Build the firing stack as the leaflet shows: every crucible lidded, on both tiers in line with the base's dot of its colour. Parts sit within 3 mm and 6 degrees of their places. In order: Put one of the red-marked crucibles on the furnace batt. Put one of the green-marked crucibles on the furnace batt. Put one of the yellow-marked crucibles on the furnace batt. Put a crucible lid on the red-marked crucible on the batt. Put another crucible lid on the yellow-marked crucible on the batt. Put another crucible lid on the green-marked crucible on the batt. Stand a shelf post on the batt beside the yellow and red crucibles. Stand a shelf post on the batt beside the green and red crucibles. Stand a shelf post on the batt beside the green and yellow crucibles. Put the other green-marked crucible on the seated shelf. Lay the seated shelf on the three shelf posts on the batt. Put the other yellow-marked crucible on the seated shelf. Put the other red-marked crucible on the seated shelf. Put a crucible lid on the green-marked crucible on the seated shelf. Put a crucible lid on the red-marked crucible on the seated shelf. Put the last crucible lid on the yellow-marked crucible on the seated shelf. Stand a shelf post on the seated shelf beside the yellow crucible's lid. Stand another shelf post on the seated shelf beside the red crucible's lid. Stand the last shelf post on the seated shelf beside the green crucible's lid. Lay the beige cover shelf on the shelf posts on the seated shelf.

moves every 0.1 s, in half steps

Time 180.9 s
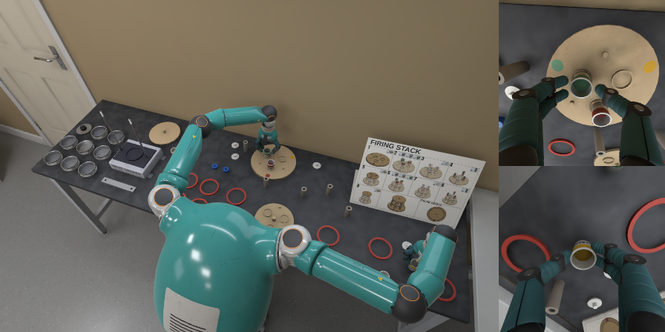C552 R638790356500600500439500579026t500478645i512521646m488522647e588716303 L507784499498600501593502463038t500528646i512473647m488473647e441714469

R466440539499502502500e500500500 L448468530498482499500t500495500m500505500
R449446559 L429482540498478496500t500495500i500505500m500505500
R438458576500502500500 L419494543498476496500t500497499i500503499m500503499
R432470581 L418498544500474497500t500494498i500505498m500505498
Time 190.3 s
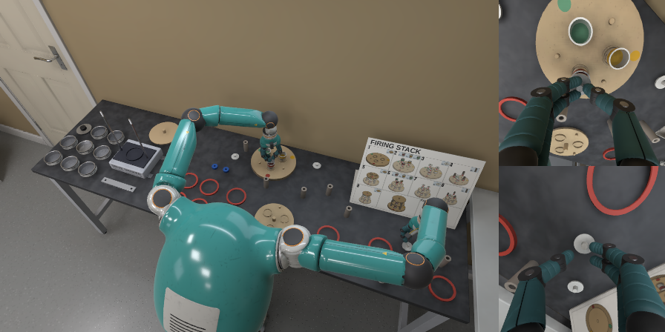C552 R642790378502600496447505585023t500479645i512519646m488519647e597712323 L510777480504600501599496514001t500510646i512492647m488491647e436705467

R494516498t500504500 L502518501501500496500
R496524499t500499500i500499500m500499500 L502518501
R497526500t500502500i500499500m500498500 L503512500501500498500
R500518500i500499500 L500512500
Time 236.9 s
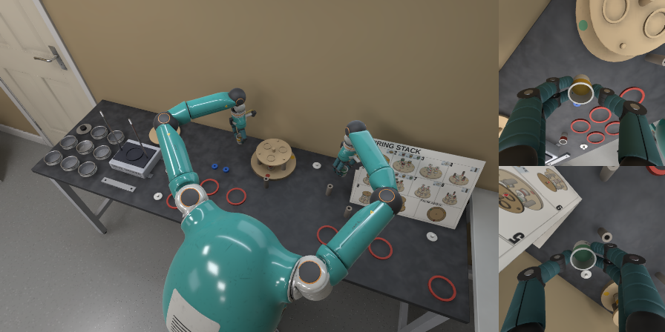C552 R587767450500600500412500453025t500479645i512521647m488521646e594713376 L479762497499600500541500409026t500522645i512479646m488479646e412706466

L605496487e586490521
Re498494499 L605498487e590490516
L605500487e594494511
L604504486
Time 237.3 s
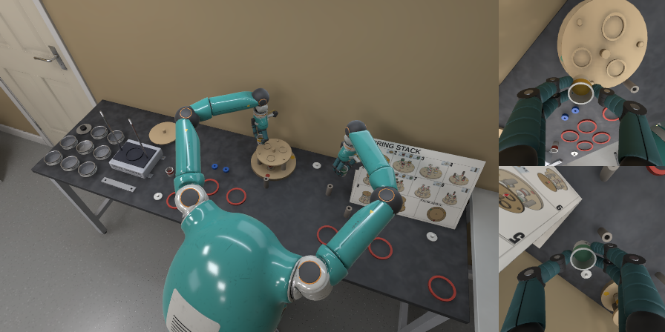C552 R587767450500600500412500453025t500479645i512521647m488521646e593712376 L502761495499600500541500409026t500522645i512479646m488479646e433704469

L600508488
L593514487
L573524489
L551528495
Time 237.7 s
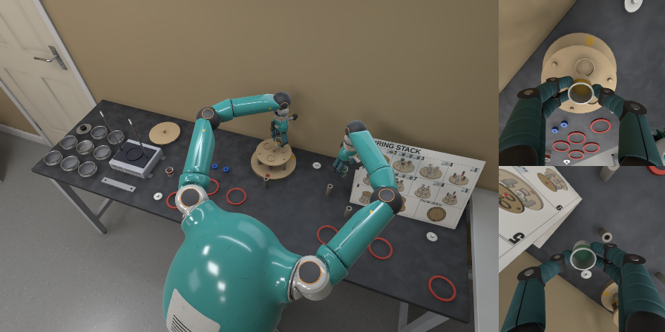C552 R587767450500600500412500453025t500479645i512521647m488521646e593712376 L522764492499600499541500409026t500522645i512479646m488479646e451707469

L525518497
hold
hold
hold
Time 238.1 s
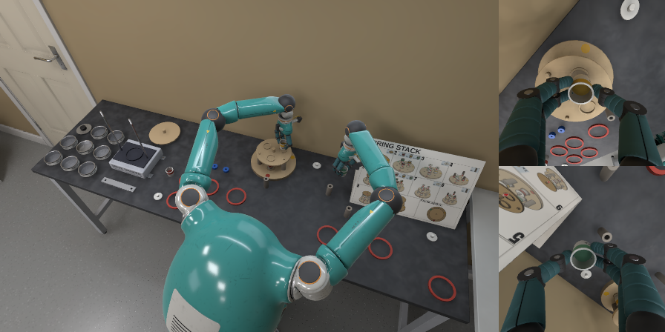C552 R587767450500600500412500453025t500479645i512521647m488521646e593712376 L525767492499600500541500409026t500522645i512479646m488479646e454708469

hold
hold
Rt500506498m500494498 L501508506500500503500
L501516508501500506500
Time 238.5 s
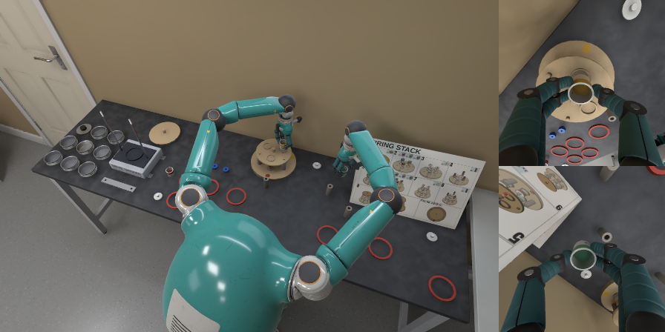C552 R587767450500600500412500453025t500478645i512521647m488521646e593712376 L525768492498600500541501409026t500522645i512479646m488479646e455708469

L501518506
L500514503
L500512500
L501510498
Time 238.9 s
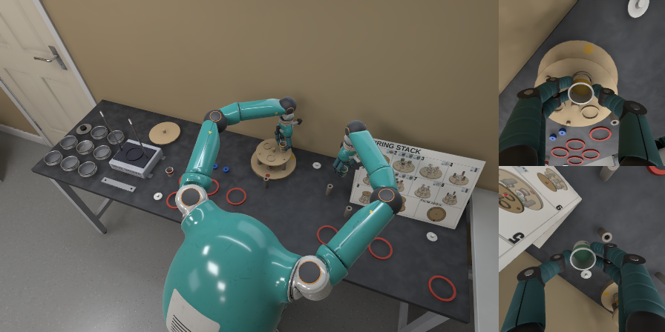C552 R587767450500600500412500453025t500478645i512521647m488521646e594712376 L525771493497600500541501409026t500522645i512479646m488479646e456710469

L500506500
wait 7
L499502502t500496499i500502500m500503499
L499504502t500499500i500501500m500501500
Lt500502500i500498500m500498500
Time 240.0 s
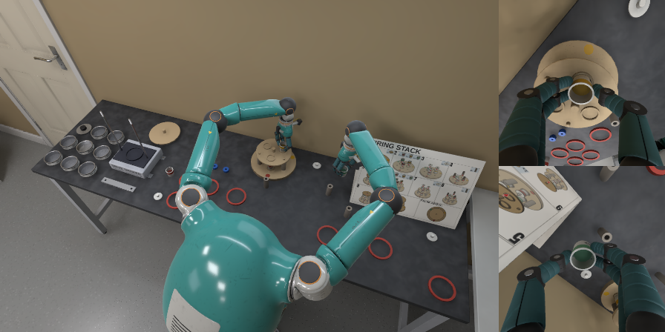C552 R587767450500600500412500453025t500478645i512521647m488521646e594712376 L525771493497600500541501409027t500523646i512479646m488479646e456710470

Lt500503500i500497500m500497500
Lt500504500i500496500m500496500
Lt500504500i500495500m500495500
Lm500496500
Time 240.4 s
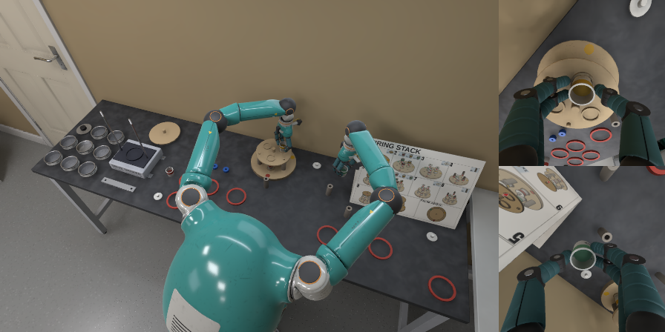C552 R587767450500600500412500453025t500478645i512521647m488521646e593712376 L525772493497600500541501409037t500528646i512474646m488474646e456711470

R500496500 L501496498t500502500
R498478506 L501474498
R494456513 L494452501t500504500i500496500m500496500
R484446533 L468452505t500504500i500495500m500495500e471470497
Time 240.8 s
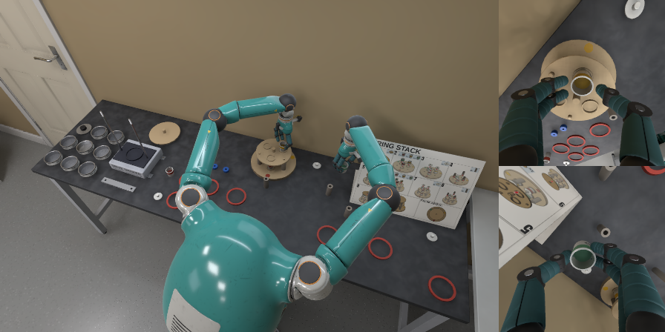C552 R586761453500600500412500453025t500478645i512521647m488521646e592710378 L524765493497600500541501409043t500531646i512471646m488471646e456708469

R474448551499500502500 L438464507
R474466554 L416482512
R478486546 L405496513t500501500
R487498526 L403504512498500499500
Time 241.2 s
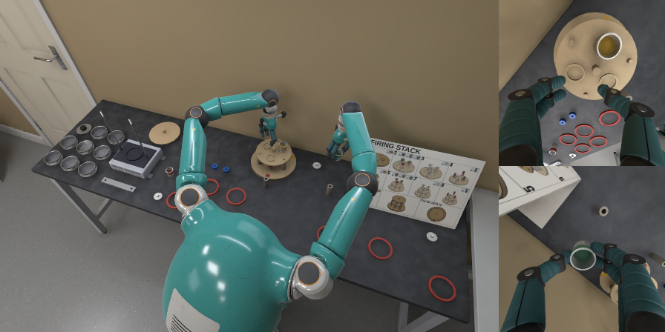C552 R581755463499600499412499453026t500478645i512521647m488521646e578709389 L505762495498600500541501409048t500533646i512468646m488468646e439705470

L403508512
L403514512
L406520511500500500500
L406528511
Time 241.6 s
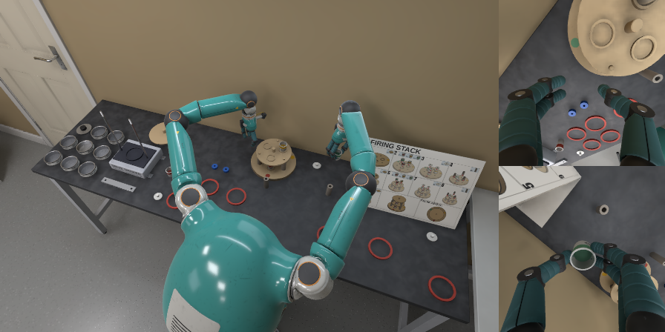C552 R581755463499600499412499453026t500478645i512521647m488521646e577709390 L484766498499600500541501409048t500533646i512468646m488468646e419707468

L410536512498500499500e424508477
L420546510498500499500
L432550507
L452552505500500500500
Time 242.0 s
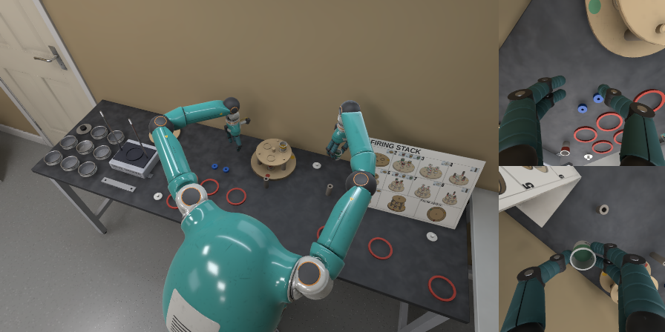C552 R581755463499600500412499453026t500478645i512521647m488521646e577709390 L468776500499600500541500409048t500533646i512468646m488468646e405710464

L473548504
L489530501
hold
R500498500
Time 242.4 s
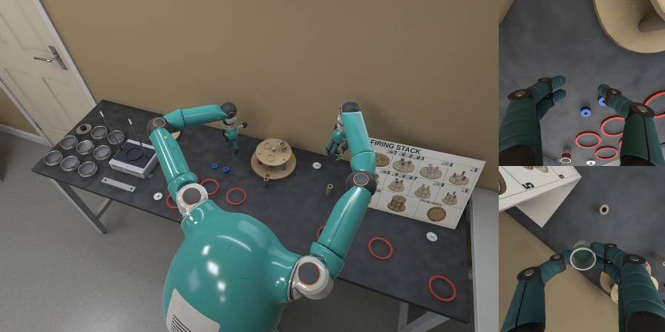C552 R581755463499600500412499453026t500478645i512521647m488521646e577709390 L465781500500600500541500409048t500533646i512468646m488468646e402711463

hold
hold
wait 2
L503500500
hold
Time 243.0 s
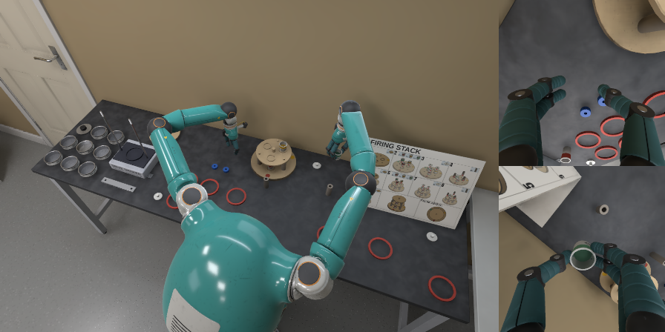C552 R581755463499600500412499453026t500478645i512521647m488521646e577709390 L466781500500600500541500409048t500533646i512468646m488468646e403711463

hold
hold
B500500504
B500500514
B500501528
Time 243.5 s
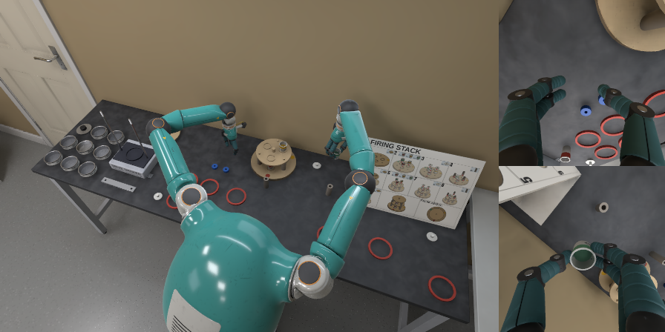C552 R579755465499600500412499452026t500478645i512521647m488521646e576709392 L463781500499600500543500410048t500533646i512468646m488468646e400711462

B500501542
B500501554
R500500500 B499501563
B499501568
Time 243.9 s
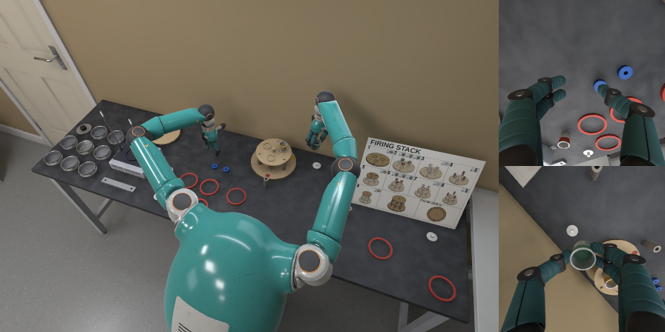C552 R557755480499600499421499439026t500478645i512521647m488521646e566709408 L438781497499600500556500417048t500533646i512468646m488468646e382711449

B499500571
B500500571
B500501566
R500500500502500501500 B500501559
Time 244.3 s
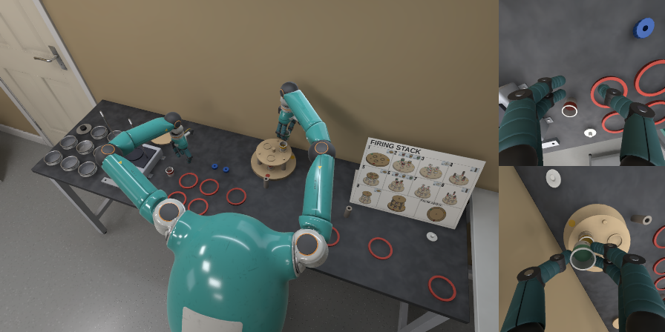C552 R525755495500600499436499423026t500478645i512521647m488521646e549709426 L405781486500600500572500431048t500533646i512468646m488468646e360711428

B500501549
B500501537
L500498500500500500500 B499500523
R502500501
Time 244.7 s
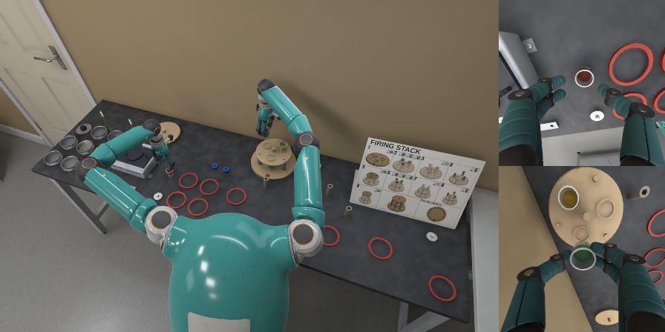C552 R506755501499600499445499416026t500478645i512521647m488521646e539709435 L387781477500600500580500440048t500533646i512468646m488468646e350711414

hold
hold
hold
Ri500494498
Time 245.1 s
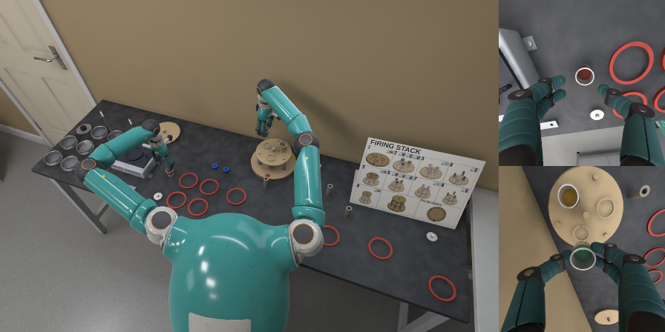C552 R506755500499600500445499416026t500478645i512521647m488521646e539709435 L388781477500600500580500440048t500533646i512468646m488468646e350711414

L500500500
hold
hold
R506530499 L506518499
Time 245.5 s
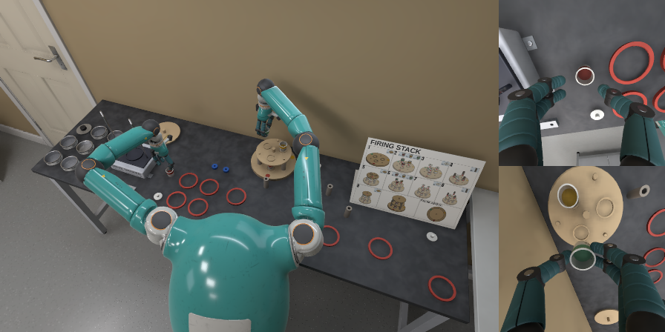C552 R506755500499600500445499416025t500478645i512520646m488521646e539709435 L387781477500600500580500440048t500533646i512468646m488468646e350711414

R511558496 L511534499t500496500i500504500m500504500
R511570496 L511540499t500497500i500502500m500502500
R507564498 L510538500t500494499i500504500m500504500
R503544500 L504536501t500499500i500501500m500501500
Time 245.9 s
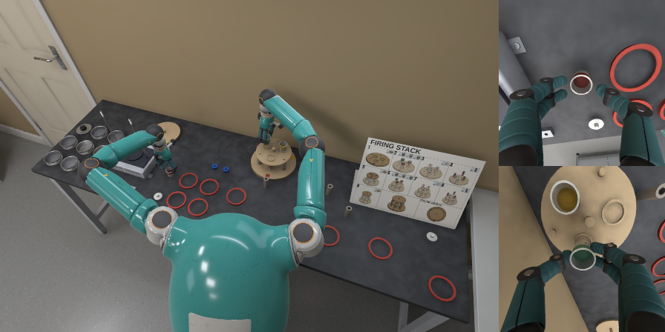C552 R508769500499600500445499416025t500478645i512520646m488521646e545715435 L390789477500600500580500440042t500529645i512470646m488470646e351713416

R500524500 L500532500t500496499i500503499m500503499
R500514500 L498518499t500500501i500501500m500501500
R501510498 Lt500497500i500502500m500502500
Lt500501501i500500501m500500501
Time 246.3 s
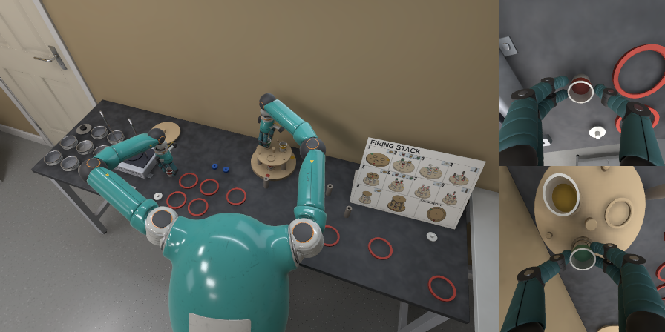C552 R508773500499600500445499416025t500478645i512520646m488521646e546718436 L390793477500600500580500440038t500527645i512472646m488472646e351715417

Lt500501500
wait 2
R500502500t500503499i500497499m500497499 L500502500t500495500i500505500m500506500
R500504500t500500501i500499500m500499500
Rt500499500i500502500m500502500 Lt500495500i500505500m500506500
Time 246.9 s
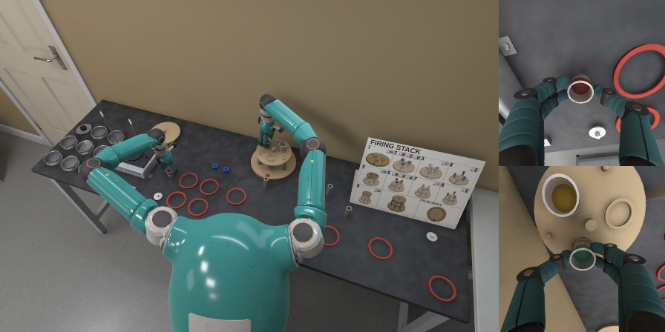C552 R508773500499600500445499416026t500477645i512520646m488521646e546718436 L390793477500600500580500440032t500525646i512475647m488476647e351715416

Rt500497500i500503500m500503500 Lt500495500i500505500m500505500
Rt500496499i500504500m500504500 Lt500498499i500501499m500502499
Rt500495500i500506500m500505500 Lt500495499i500503499m500504499
Lt500492497i500505498m500506498
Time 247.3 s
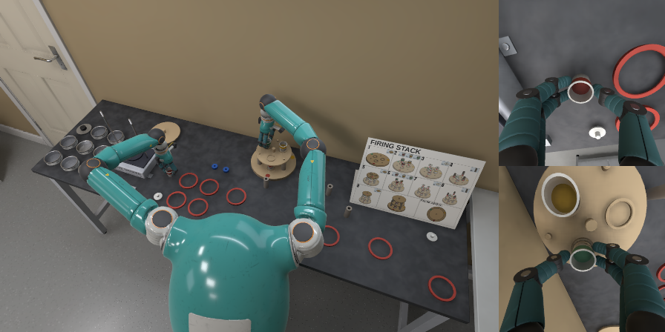C552 R508773500499600500445499416035t500473645i512524646m488525646e546718436 L390793477500600500580500440028t500523646i512477647m488478647e351715416

hold
R500494500 L500496500i500507498m500507498
R500474500 L500478500
R503452497t500504500i500496500m500496500e494470495 L504458501
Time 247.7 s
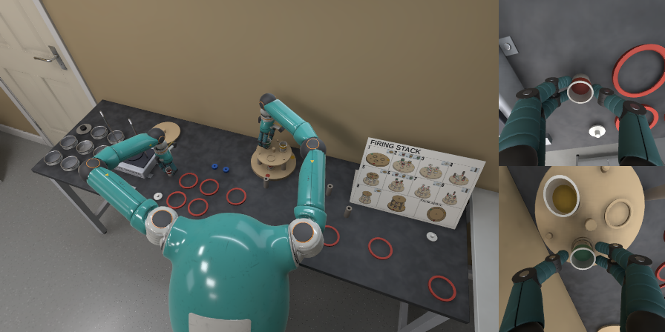C552 R508771500499600500445499416039t500471646i512528646m488527646e546717435 L390792477500600500580500440026t500522645i512478646m488479647e351714416

R524452476500508500500t500505500 L521444499t500493498m500506498
R550466451500516500500t500505500i500496500m500496500 L543436501e514480511
R568480434500518500500t500505500i500496500m500496500 L570440503e527476527
R575492427500520500500t500504500i500496500m500496500 L586452502e537478537
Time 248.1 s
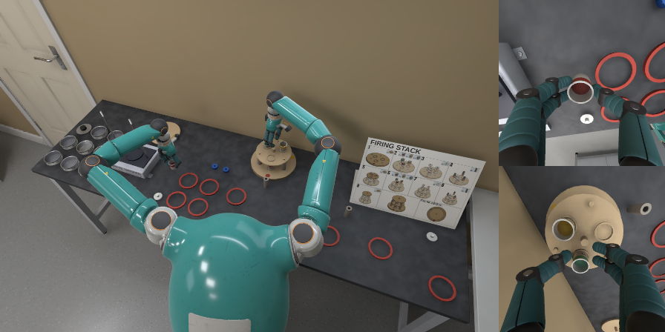C552 R517763490499600500438500422029t500477645i512523646m488523646e561710430 L399779477500600500580500440026t500522645i512478646m488479646e354710418

R577500421498520499500t500501500i500500501m500501500 L593464503
R576502422498520499500t500504499i500498500m500498500 L597470504
R579502425500520500500t500501500i500498500m500498500 L600474504
R580500426500522500500t500503499m500498500 L601478502
